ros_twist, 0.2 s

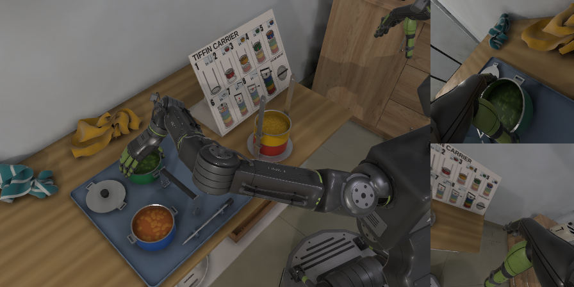R 340 -121 352, 0 0 -100, 100 0 0, 96, tips 15 -12 123, 21 106 124, 4 106 125, -13 107 122, -28 104 102. L 476 612 44, 0 0 -100, 2 -100 0, 96, tips 16 13 121, 21 -115 118, 4 -113 122, -13 -110 120, -28 -105 102. Base. Camera -247 676 900, 61 -26 -75, -40 -91 -1

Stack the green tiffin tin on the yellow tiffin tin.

right_twist: {linear: {x: 0.004, y: 0.004, z: -0.001}, angular: {x: 0.00, y: 0.00, z: 0.00}}
right_gripper: {position: 0.096}
right_thumb: {thumb_x: 0.000, thumb_y: 0.000, thumb_z: 0.000}
right_index: {index_x: 0.000, index_y: 0.000, index_z: 0.000}
right_middle: {middle_x: 0.000, middle_y: 0.000, middle_z: 0.000}
right_ring: {ring_x: 0.000, ring_y: 0.000, ring_z: 0.000}
right_little: {little_x: 0.000, little_y: 0.000, little_z: 0.000}
left_twist: {linear: {x: 0.003, y: 0.000, z: 0.103}, angular: {x: 0.00, y: 0.00, z: 0.00}}
left_gripper: {position: 0.096}
left_thumb: {thumb_x: 0.000, thumb_y: 0.006, thumb_z: 0.002}
left_index: {index_x: -0.001, index_y: 0.006, index_z: 0.003}
left_middle: {middle_x: 0.000, middle_y: 0.000, middle_z: 0.000}
left_ring: {ring_x: 0.000, ring_y: 0.000, ring_z: 0.000}
left_little: {little_x: 0.000, little_y: -0.007, little_z: -0.003}
cmd_vel: {linear: {x: 0.000, y: 0.000}, angular: {z: 0.00}}
